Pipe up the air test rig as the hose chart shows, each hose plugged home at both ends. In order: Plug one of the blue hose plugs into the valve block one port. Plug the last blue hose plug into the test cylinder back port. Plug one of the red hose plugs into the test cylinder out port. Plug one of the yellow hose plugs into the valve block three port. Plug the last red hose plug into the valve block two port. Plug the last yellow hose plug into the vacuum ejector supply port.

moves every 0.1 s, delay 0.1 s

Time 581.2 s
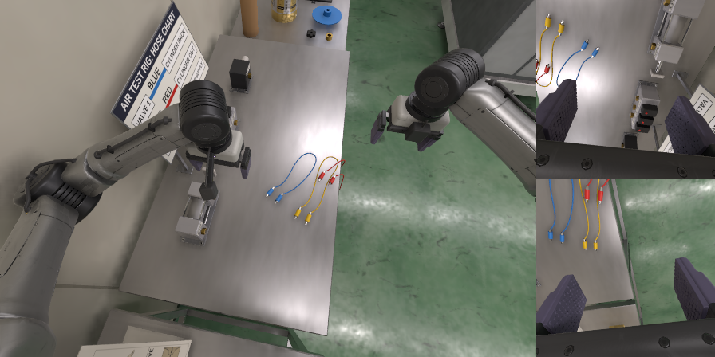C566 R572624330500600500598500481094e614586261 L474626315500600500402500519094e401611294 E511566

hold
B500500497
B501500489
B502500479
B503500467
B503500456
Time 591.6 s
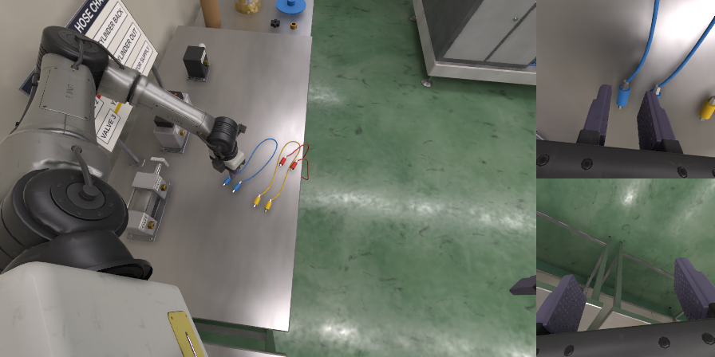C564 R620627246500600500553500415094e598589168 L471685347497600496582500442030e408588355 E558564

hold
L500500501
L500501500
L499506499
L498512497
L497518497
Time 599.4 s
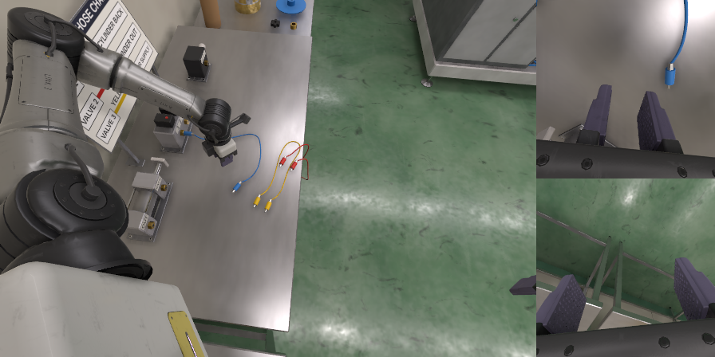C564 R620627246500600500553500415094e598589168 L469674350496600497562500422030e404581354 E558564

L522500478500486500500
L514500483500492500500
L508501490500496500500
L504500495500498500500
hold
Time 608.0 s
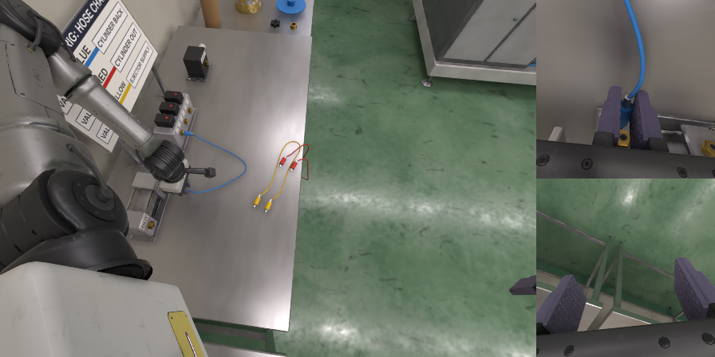C564 R620627246500600500553500415094e598589168 L435685331495600500486500401013e396571351 E558564

L489499495
L487499496
L490500499e495497497
L491500501
L491500502
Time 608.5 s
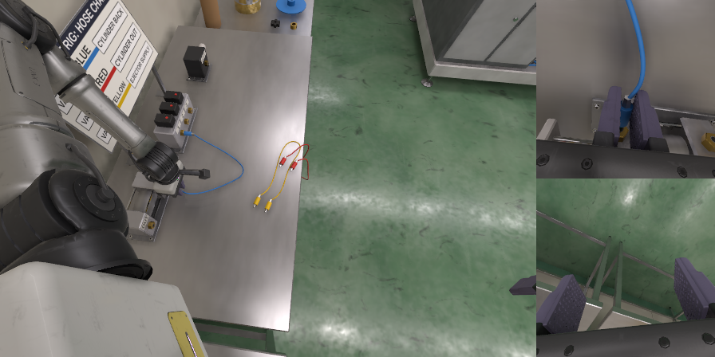C564 R620627246500600500553500415094e598589167 L431684330495600500486500401013e395569350 E558564

L488499501
L485499502
L482498502
L478498502
L477498502
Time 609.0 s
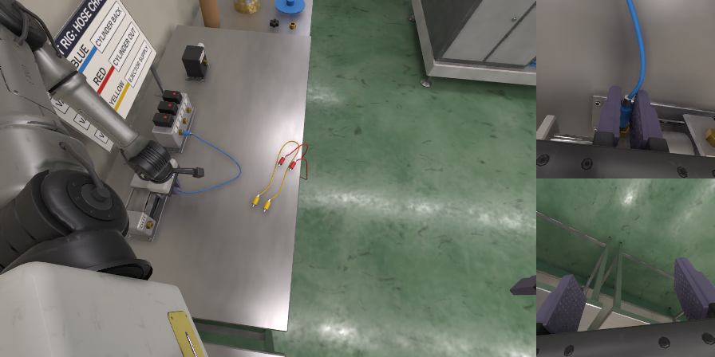C564 R621626246500600500553500415094e598589168 L429684331498600500486500401013e393566349 E558564

hold
L486499502
L492500501
L497500501
L502500500
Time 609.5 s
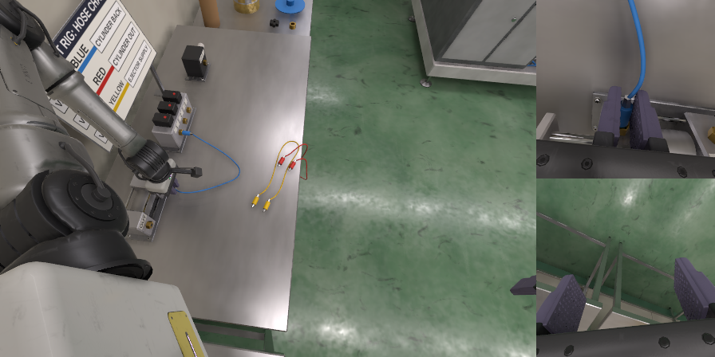C564 R621627246500600500553500415094e598589168 L428684331497600500486500401013e393566349 E558564

L503500500
hold
hold
L501500500500500500517
L500500500
hold
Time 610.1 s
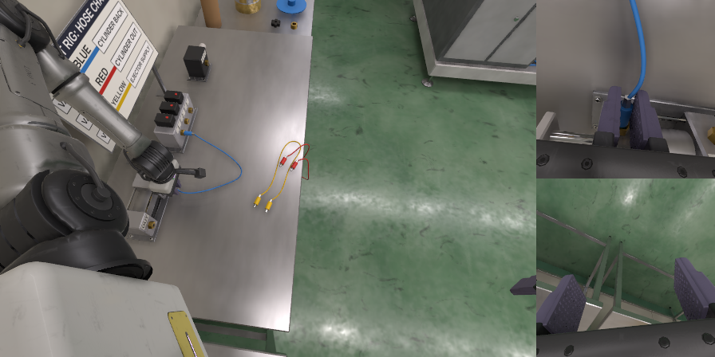C564 R620627246500600500553500415094e599589167 L428684331495600501487500401013e394567349 E558564

L500500500
hold
hold
hold
hold
L502494500
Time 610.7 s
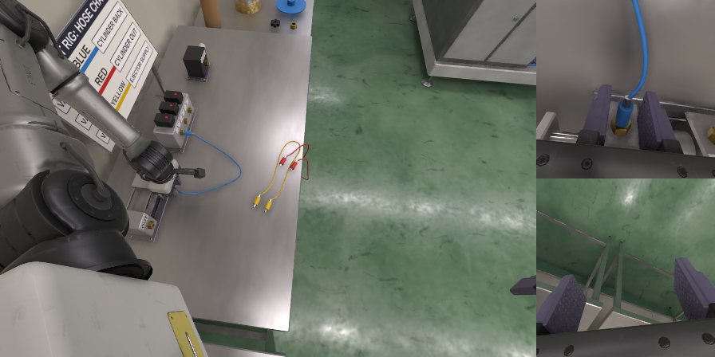C564 R620627246500600500553500415094e598589168 L428684331495600501487500401030e394567349 E558564

L505487500
L515479502500498500500
L528475506500495500500
L544480511500490500500
L555488516500486500500
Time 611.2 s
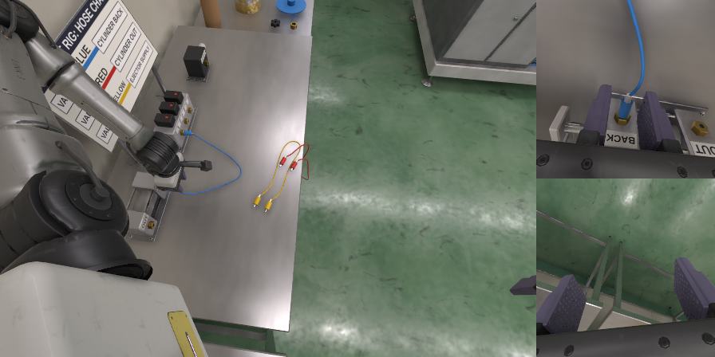C564 R620627246500600500553500415094e599589168 L436675332495600500491500400030e393563348 E558564

L560496518500481500500
L561499519500478500500
L561500519500476500500
L561500519500475500500
L560500519501474500500
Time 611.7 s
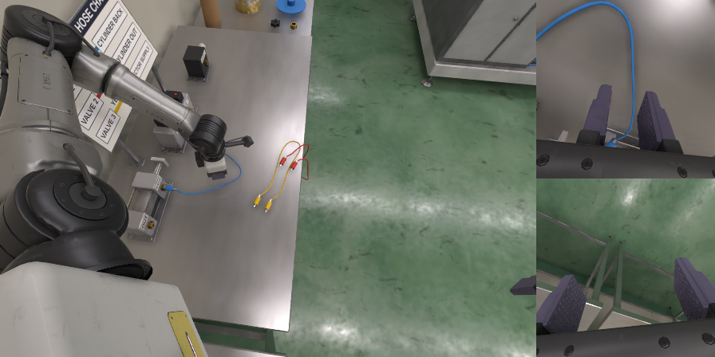C564 R620627246500600500553500415094e598589168 L467673341494600498528500404030e402579353 E558564

L560500519501474499500
L560500519501475499500e540530508
L560500519500475500500e544529506
L560500519500476500500e546528504
L558501518500478500500
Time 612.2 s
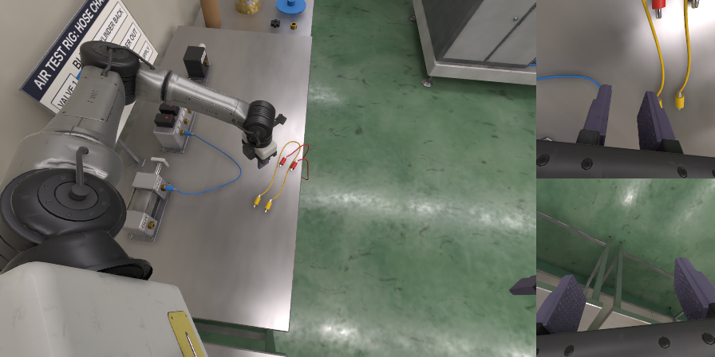C564 R620627246500600500553500415094e598589167 L498674351496600496567500426030e421596357 E558564

L553500516501482500500
L547500515501486500500
L538500512501489500500
L529500510501492500500
L519500506
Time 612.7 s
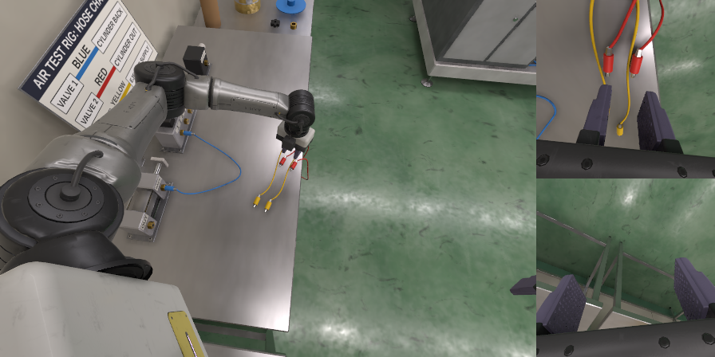C564 R620627246500600500553500415094e598589168 L522673358497600495585500448030e443607357 E558564

L512500504500498499500
L506500502
hold
hold
hold
L499508500501500500500
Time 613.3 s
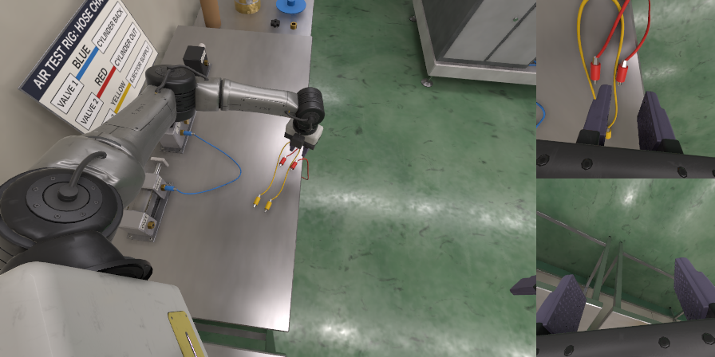C564 R620627246500600500553500415094e598589168 L527673360498600495587500450030e448609356 E558564

L498516500502500499500
L497529499502501499500
L497537499503501499500
L498538499503501499500
L500532499502500498488
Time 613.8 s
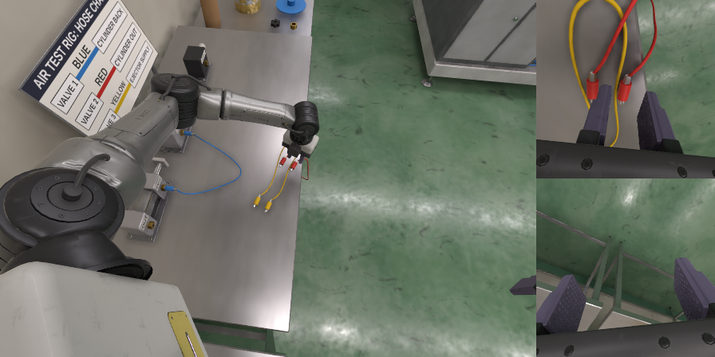C564 R622624244500600500552500415094e600586166 L527684358499600499586501449030e451610352 E558564

L500522500501500499500
L500513500
L500506500
hold
hold
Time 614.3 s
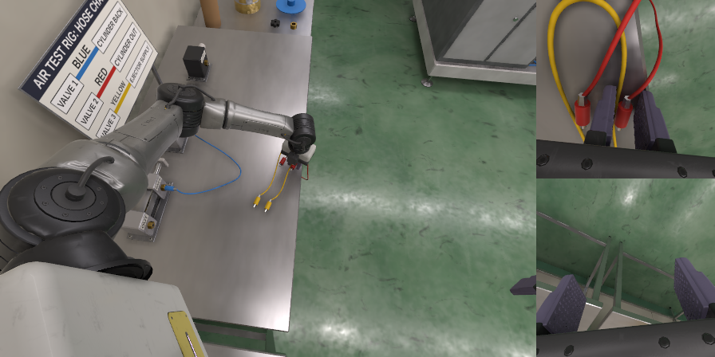C564 R620627246500600500553500415094e598589168 L526695359500600500586500449019e450617352 E558564

L500500500500500500481
hold
hold
hold
hold
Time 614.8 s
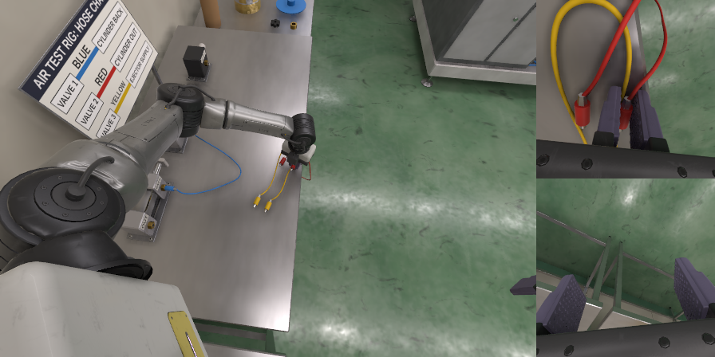C564 R620627246500600500553500415094e598589167 L526695359500600500586500449014e450617352 E558564

hold
hold
hold
hold
L500499500
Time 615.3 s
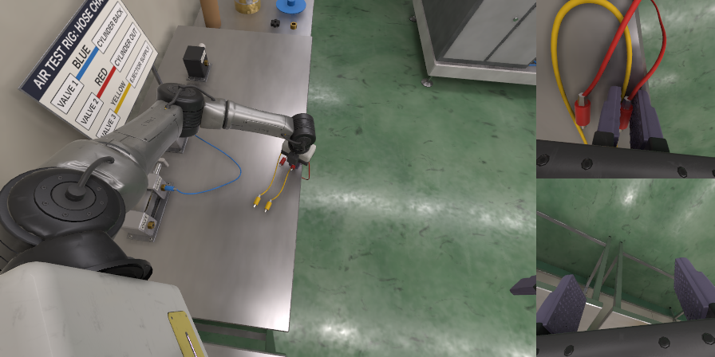C564 R620627246500600500553500415094e598589167 L526694359500600500586500449014e450617352 E558564

L498494499498500501500
L496487498495501502500
L491475497496504502500
L485466494498508502500
L472465489500516501500
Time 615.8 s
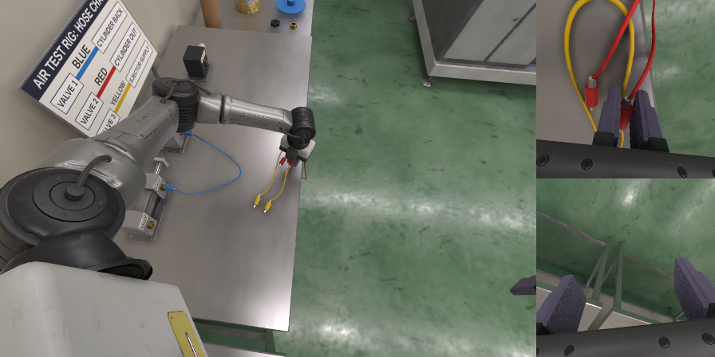C564 R620627246500600500553500415094e598589168 L523687358498600496584500446014e448615353 E558564

L459470483500523500500
L449480480499528500500
L446490478499530500500
L445497477499530501500
L445500477499528501500
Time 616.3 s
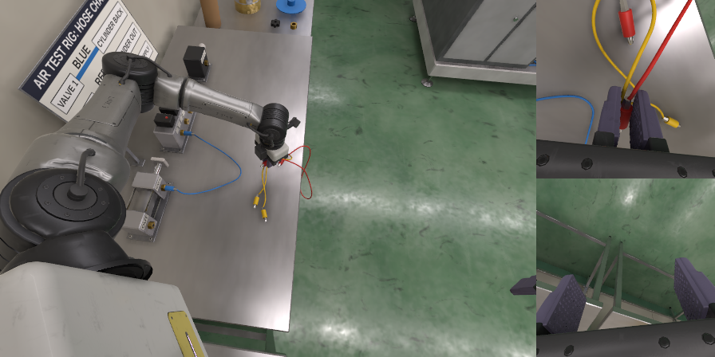C564 R622624244500600500553500415094e600586166 L502673348496600498553500415014e430600355 E558564

L450500480500523500500
L457500483500518500500
L470500488499512500500
L481500492499506501500
L492500497500502500500
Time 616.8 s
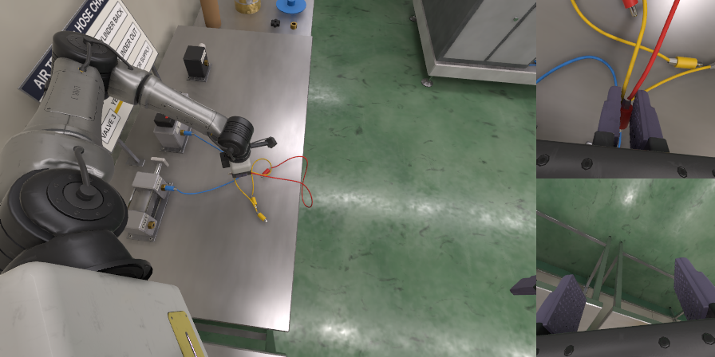C564 R620627246500600500553500415094e599589168 L479676341495600499522500403014e412591356 E558564

hold
L500500500500500500500
hold
hold
hold
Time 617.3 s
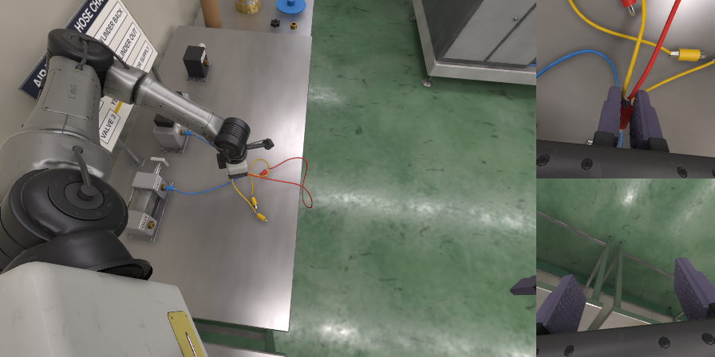C564 R620627246500600500553500415094e598589167 L478676340495600499522500402014e410590355 E558564

hold
hold
hold
hold
hold
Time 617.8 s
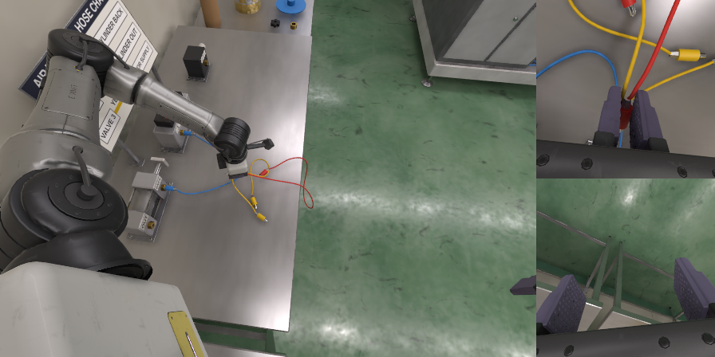C564 R620627246500600500553500415094e598589167 L478676340495600499522500402014e410590356 E558564

hold
hold
hold
hold
hold
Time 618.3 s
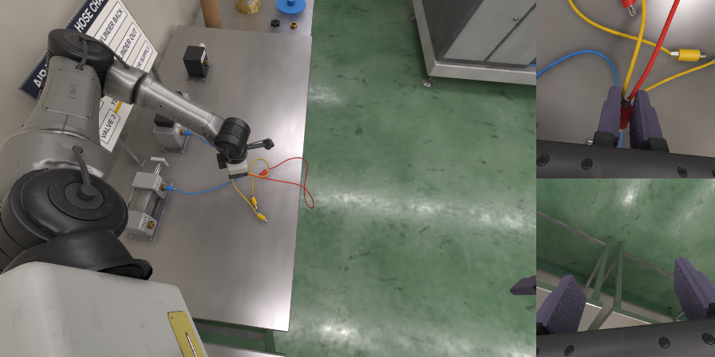C564 R620627246500600500553500415094e598589167 L478676340495600499522500402014e410590356 E558564

hold
hold
hold
hold
L505501501500498500500
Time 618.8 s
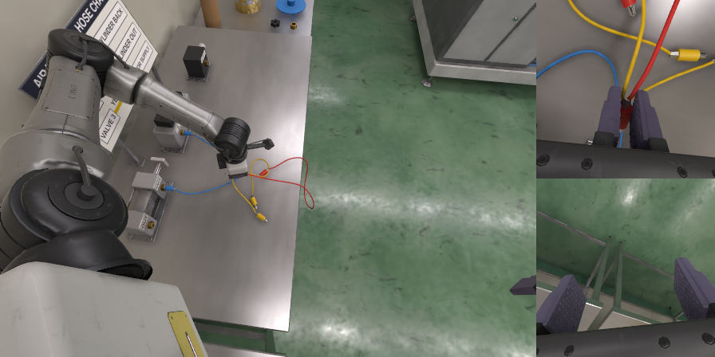C564 R620627246500600500553500415094e598589167 L478676340495600499522500402014e410590356 E558564

L511501502500496500500
L521502503500491499500
L529503504501484499500e522516503
L538505504501477499500e527521503
L543505505501471499500e531523502
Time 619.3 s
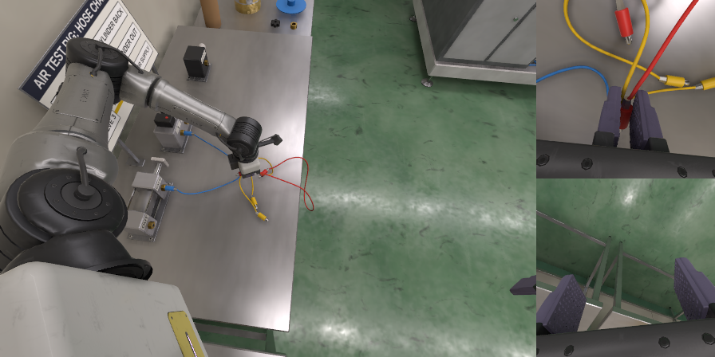C564 R620627246500600500553500415094e599589168 L487677342496600499538500407014e416594356 E558564

L545506505501468498500
L544506506501467499500
L542510506501468499500
L538514505502471499500
L528521504502476499500
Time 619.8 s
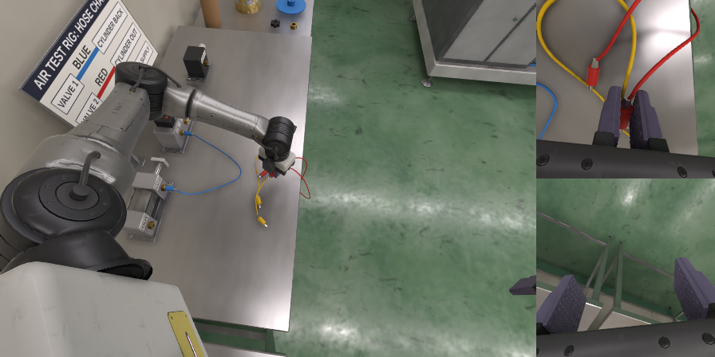C564 R620627246500600500553500415094e598589167 L510681344499600498581500442014e432607356 E558564

L518526502501482499500
L507526501501490499500
L502521501
L500514501
L500510500500500500517
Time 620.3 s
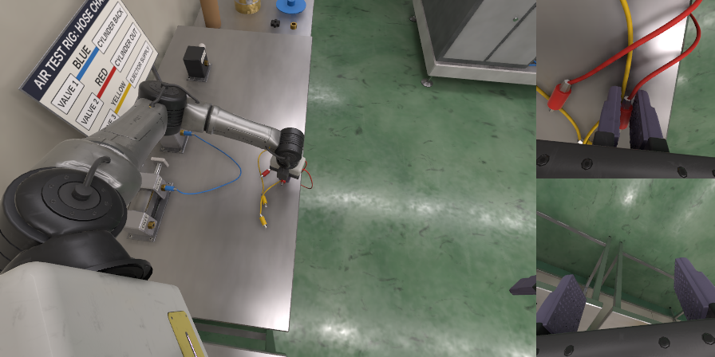C564 R620627246500600500553500415094e598589168 L516693345500600500592500461014e440616352 E558564

hold
hold
hold
hold
hold
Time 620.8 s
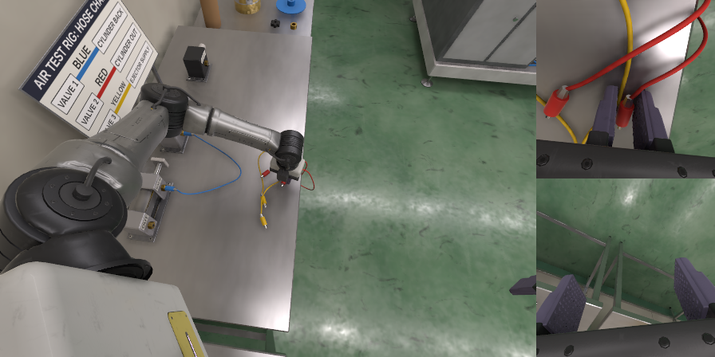C564 R622625244500600500552500415094e600586166 L518692343500600500592500461024e443615350 E558564

hold
hold
hold
hold
hold
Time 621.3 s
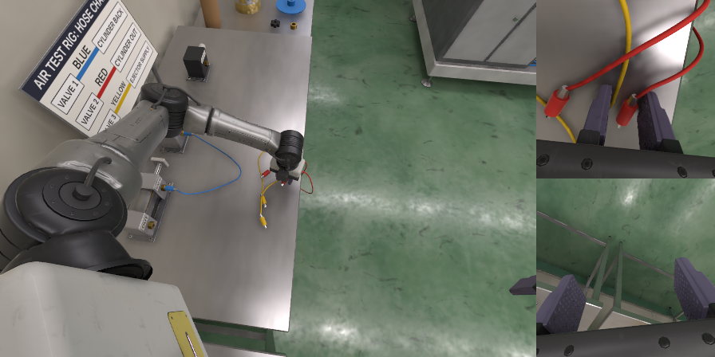C564 R620627246500600500553500415094e598589167 L516695345500600500592500461031e441617352 E558564

hold
hold
hold
hold
hold
